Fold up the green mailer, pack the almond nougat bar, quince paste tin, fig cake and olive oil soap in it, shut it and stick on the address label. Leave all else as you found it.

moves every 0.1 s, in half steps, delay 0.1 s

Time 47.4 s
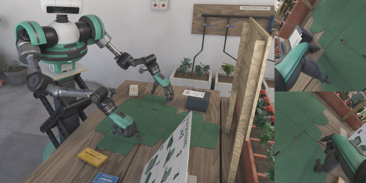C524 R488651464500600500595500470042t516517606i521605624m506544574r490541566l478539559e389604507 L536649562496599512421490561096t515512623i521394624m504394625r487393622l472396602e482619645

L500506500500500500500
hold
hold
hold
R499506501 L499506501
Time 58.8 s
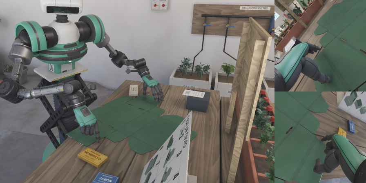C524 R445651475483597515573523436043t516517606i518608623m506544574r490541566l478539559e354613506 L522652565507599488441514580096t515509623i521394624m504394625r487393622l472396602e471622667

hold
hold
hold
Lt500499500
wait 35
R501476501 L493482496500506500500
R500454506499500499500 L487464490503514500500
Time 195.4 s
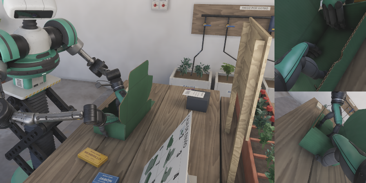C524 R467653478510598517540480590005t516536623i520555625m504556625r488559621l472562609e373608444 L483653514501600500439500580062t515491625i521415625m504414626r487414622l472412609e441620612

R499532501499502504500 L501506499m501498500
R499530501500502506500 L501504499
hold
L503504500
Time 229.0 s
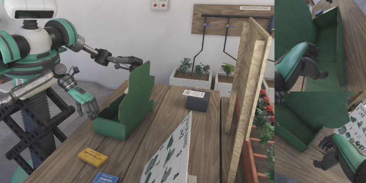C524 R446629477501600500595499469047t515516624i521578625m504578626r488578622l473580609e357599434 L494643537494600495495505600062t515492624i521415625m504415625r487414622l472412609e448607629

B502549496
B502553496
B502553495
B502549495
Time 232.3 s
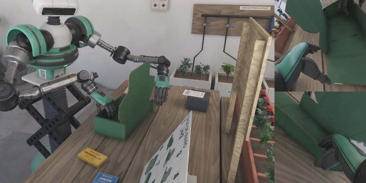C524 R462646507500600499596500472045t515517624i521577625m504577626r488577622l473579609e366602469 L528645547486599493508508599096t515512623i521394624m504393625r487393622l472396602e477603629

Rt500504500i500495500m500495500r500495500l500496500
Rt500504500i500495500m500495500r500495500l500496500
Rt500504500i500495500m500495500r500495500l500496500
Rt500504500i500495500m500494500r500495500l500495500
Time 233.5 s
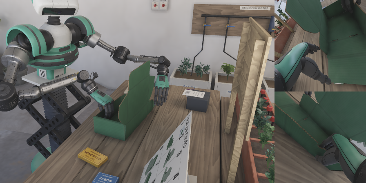C524 R462646507500600499596500472005t515535625i521555626m504554626r488556622l472559609e366602469 L528645547486599493508508599096t515512623i521394624m504393625r487393622l472396602e477603629

Rt500505500r500495500l501495500
Rt501506498i500495498m500498499r500494500l501494500
Rt502520492i499488495m500494497r500494500l500494500
Rt504531484i498482491m501491495
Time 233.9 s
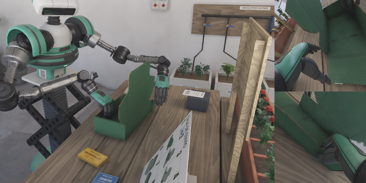C524 R462646507500600499596500471000t515538625i521553626m504551626r487550622l472552610e366602469 L528645547486599493508508599096t515512623i521394624m504393625r487393622l472396602e477603629

Rt504534482i498480490m501490495
Rt503534482i497478489m501489494r501494497
hold
hold
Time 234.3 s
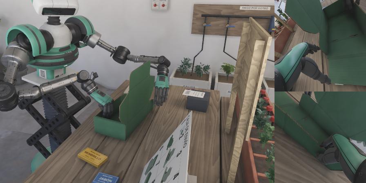C524 R462646507500600499596500471000t516540624i521552626m506550625r487547622l472548610e366602469 L528645547486599493508509599096t515512623i521394624m504393625r487393622l472396602e477603629

R500498503
hold
hold
hold
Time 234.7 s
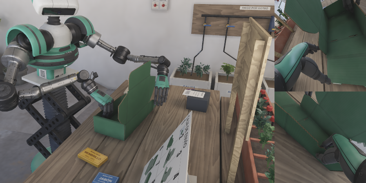C524 R462646507500600499596500472000t516540624i520552626m506550625r487547622l472548610e366602469 L528645547486599493508508599096t515512623i521394624m504393625r487393622l472396602e477603629

R500504500
R500506500 L497500500500498500500
R500508500500500500500 L483502503503492503500
R500508500 L469504505506486506500
L462506506506484509500
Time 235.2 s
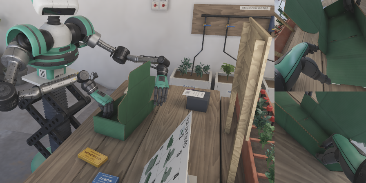C524 R463646507500600499596499472000t516539624i520552626m506550625r487546622l472548610e366602469 L526645548485599493506508600096t515512623i521394624m504393625r487393622l472396602e476604630

L460506508506484509500
L459504503506482509500
L460502502506482509500i501500500
L460500499504482510500
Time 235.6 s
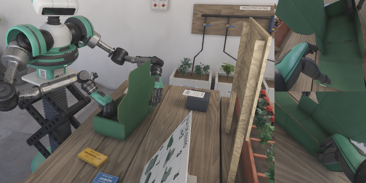C524 R463646507501600499596499472000t516539624i520552626m506550625r487546622l472548610e366602469 L518646549481598495493504600096t515512623i520394624m504393625r487393622l472396602e473608638

L460498496503480509500
L459498492503482509500e490506524
L461498488501484510500
L465500484498488510500
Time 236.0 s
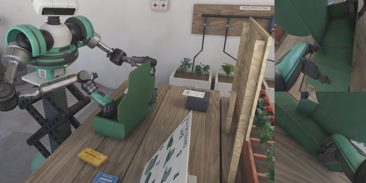C524 R463646507501600499596499472000t516539624i520552626m506550625r487546622l472548610e366602469 L509646548475597494479501598096t515512623i520394624m504393625r487393622l472396602e470611643

L466502480497490508500
L468500473499492504500i502501500
Rt501534482i499479490r502495497 L471500470500492503500
L474500467500494500500
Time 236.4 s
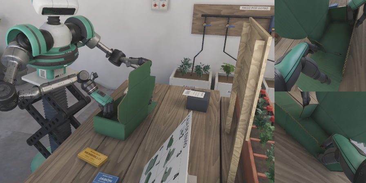C524 R463646507500600499596499472000t516539624i520552626m506550625r487546622l472548610e366602469 L502646544471595491470500595096t515512623i521395624m504393625r487393622l472396602e468613644

R500508500 L478502466500494500500i501498500
L485500462500494500500i501499500
L494500462i501498500
L498500474
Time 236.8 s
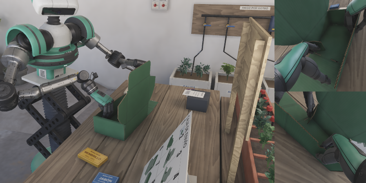C524 R463646507501600499596499472000t516539624i521552626m506550625r488546621l472548610e366602469 L497646537471595489465500594096t515512623i522395624m504393625r487393622l472396602e468614640

Li499499499
Li499500500
Lm501499499
hold
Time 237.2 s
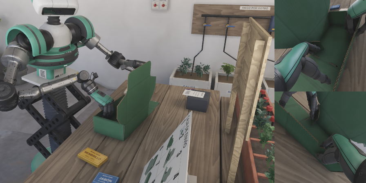C524 R463646507501600499596499472000t516540624i521552626m506550625r488546621l472548610e366602469 L497646534471595489465500594096t515512623i522396625m503395626r487393622l472396602e468615637

Lm501498499
hold
Lm501497499
hold
Lm501497500
Lm501497500
Lm501497500
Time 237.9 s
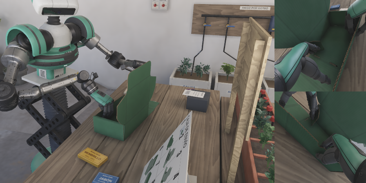C524 R463646507501600499596499472000t516540624i521552626m506550625r488546621l472548610e366602469 L497646534471595489465500594096t515512623i522394624m504394625r487393622l472396602e468615638

hold
L503500506t500490502i499504501m500504500r500504500l500503502
L509500524500500500500t500485502i499510501m500510500r500510500l500507504
L513500540500496500500t500484501i500512501m500512500r500511500l501509505
L509500547501494501500t500489500i500512500m500512500r500511500l501510504
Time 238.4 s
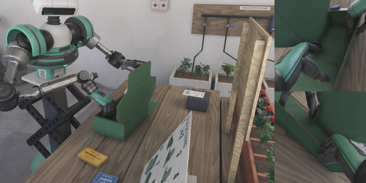C524 R463646507501600499596499472000t516540624i521552626m506550625r488546621l472548610e366602469 L497646536471595489465500594089t515504625i521400626m504399625r487399622l472399604e468614639

L502500548504492501500t500491500i500511500m500512500r500511500l500509503
L491500548506488503500t500495500i500509500m500510500r500511500l500508502
L485500545507484504500t500497500i500504500m500505500r500504500l500506501
L484500538510480504500t500497500i501500500m500500499r500503500
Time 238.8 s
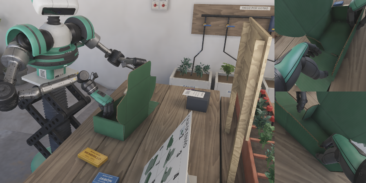C524 R463646507501600499596499472000t516540624i521552626m506550625r488546621l472548610e366602469 L498646546471595489459498591061t515491625i521415626m504414625r487413622l472411609e466614648

L481500527511478506500t500491500i500503500m500501500
L473502509508476506500t500501500i500500499m500501500
L470502492504478504500t500502500i500501500
L474500473501482501500m500501500
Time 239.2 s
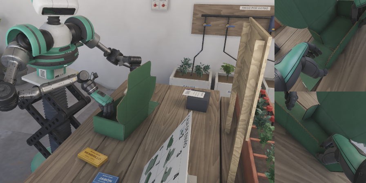C524 R463646507501600499596499472000t516540624i521552626m506550625r488546621l472548610e366602469 L493646552469595490445491583053t515485625i521418625m504416625r487416622l473415609e464614654

L484500463500486500500
L506502469499490499500
L524502479497492497500
L533500482497492497500
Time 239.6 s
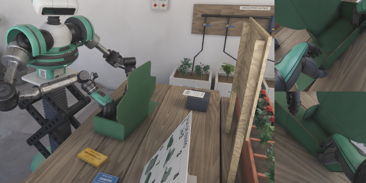C524 R463646507501600499596499472000t516540624i521552626m506550625r488546621l472548610e366602469 L490646546470595487436490577057t515489625i521417626m504417625r487416622l473415609e463617650

L533500479497488497500
L529500475497484500500
L526502472497480500500
L525502468497478503500t499498499
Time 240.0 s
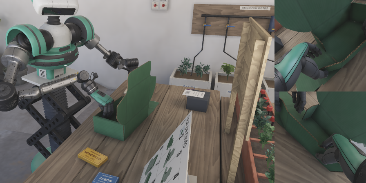C524 R463646507501600499596499472000t516540624i521552626m506550625r488546621l472548610e366602469 L497646542473595483430493571059t515491625i521417626m504417625r487416622l473415609e464617645

L520500466497474503500
L513500465499472504500
L506500463499470504500t501497500
L499500462499470504500t501496500
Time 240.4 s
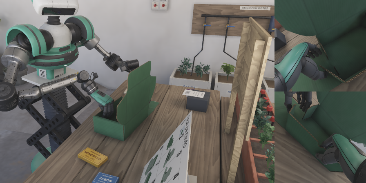C524 R463646507501600499596499472000t516540624i521552626m506550625r488546621l472548610e366602469 L501646536474594477420492560059t514491624i521417626m504417625r487416622l473415609e464619638

L492500463499474504500
L482502464500480506500t502497501
L477502467500486506500
L471500470500492506500e496504476
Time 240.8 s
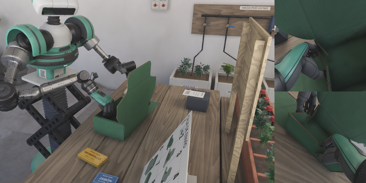C524 R463646507501600499596499472000t516540624i521552626m506550625r488546621l472548610e366602469 L500646527475593471410489542056t514488624i521418626m504417625r487416622l473415609e462621630

L471500475499496504500t502500500
L480500485500498503500t502501500i500499500
hold
Lt503502500
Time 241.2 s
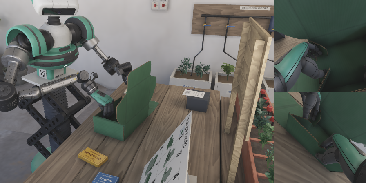C524 R463646507501600499596499472000t516540624i521552626m506550625r488546621l472548610e366603469 L495646523474592470408486537054t514487625i521418626m504417625r487416622l473415609e461622626

L499502499500502500500t503503500
Li501499500
Lt502503500
Lt501503500
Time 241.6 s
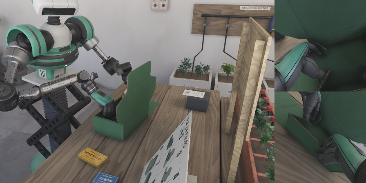C524 R463646507501600499596499472000t516540624i521552626m506550625r488546621l472548610e366603469 L495646522474592470408486537056t516488624i520418626m504417625r487416622l473415609e461622626

Lt501503500i501499499
L504500510501506499500t501503500
L519496537503516492500
L530492557506526486500t500503500i501498500
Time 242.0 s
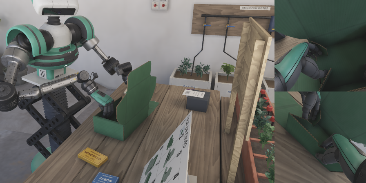C524 R463646507501600499596499472000t516540624i521552626m506550625r488546621l472548610e366603469 L495646524474592471409487540056t516489624i521418625m504417625r487416622l473415609e461622626

Rt500533482i498478489r501496498 L529488559505532485500
L525488551503534486500t499500500i500499501
L523490550502534487500t499499500i499501501
L523492553503534489500t499498500
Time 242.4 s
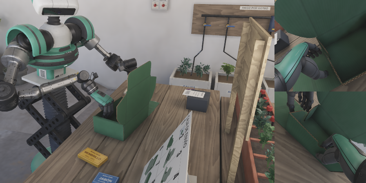C524 R463646507501600499596499472000t516540624i521552626m506550625r488546621l472548610e366603469 L501644536479595479419495559060t516491624i522416625m504417625r487416622l473415609e464619638

L522492557503534489500
L519490560500536489500
L519490560499536490500
L517490558500536492500
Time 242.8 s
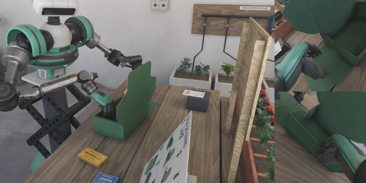C524 R463646507501600499596499472000t516540624i521552626m506550625r488546621l472548610e366603469 L505642548483597484437501577057t515489624i521417626m504417625r487416622l473415609e466614650

L517490558500534492500
L517492561502534490500
L517494561500536489500
L517494561499536490500
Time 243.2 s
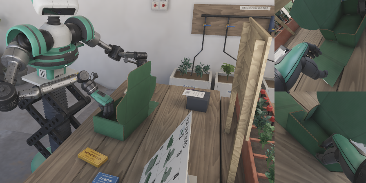C524 R463646507501600499596499472000t516540624i521552626m506550625r488546621l472548610e366603469 L509641561487599489458505591057t515489624i521417626m504417625r487416622l473415609e466608660

L517492561500534492500
L516496560500534492500
Rr500497498 L513504560497536491500
L510512562494536491500
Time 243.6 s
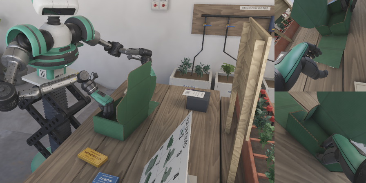C524 R463646507501600499596499472000t516540624i521552626m506550625r488546621l472548610e366603469 L513640573491599491483508598057t515489624i521417626m504417625r487416622l473415609e465604667

L509514564493536493500
L507516562492536494500
L507514562494536494500
L507512565494536494500
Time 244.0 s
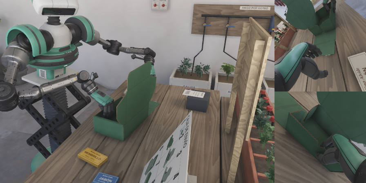C524 R463646507501600499596499472000t516540624i521552626m506550625r488546621l472548610e366603469 L514642585494599487506513599057t515489624i521417626m504417625r487416622l473415609e462602673

L507512565493536493500
L506512555494530494500e500490508
L504508530497516497500
L501502510
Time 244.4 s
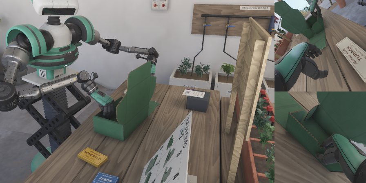C524 R463646507501600499596499472000t516540624i521552626m506550625r488546621l472548610e366603469 L516644598495599484530517594057t515489624i521417626m504417625r487416622l473415609e461600675

hold
hold
Lt502499500i500498500
Lt524486500i501489499m500492501r500498500
Lt548463489i503465491m500474502r499488500l498494498
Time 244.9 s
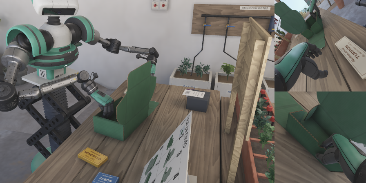C524 R463646507501600499596499472000t516540624i521552626m506550625r488546621l472548610e366603469 L516645599495599484532517593057t515489624i521417626m504417625r487416622l473415609e461600675

Lt551441472i504454482m500453493r498468496l494484494
Lt525431457i504458476m500448481r496450482l490471484
Lt490440459i503478485m500464481r496459480l491473482
Lt485467477i502491492m500483488r497475482l494483486
